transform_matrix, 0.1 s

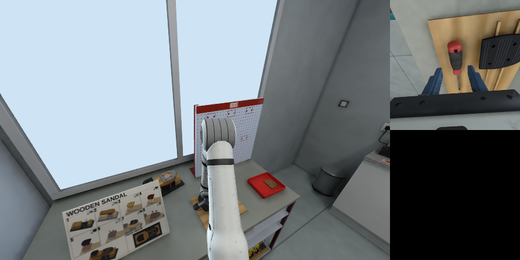R 394 -198 89, 0 -29 -96, 100 3 -1, 48. Base. Camera 7 112 843, 82 -38 -43, -42 -91 0
matrix: -0.034 0.999 0.004 0.394 0.957 0.034 -0.287 -0.198 -0.287 -0.006 -0.958 0.089; gripper: 0.048
base: 0.000 0.000 0.000

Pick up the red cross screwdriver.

matrix: -0.033 0.999 0.009 0.394 0.941 0.034 -0.336 -0.192 -0.336 -0.002 -0.942 0.085; gripper: 0.052
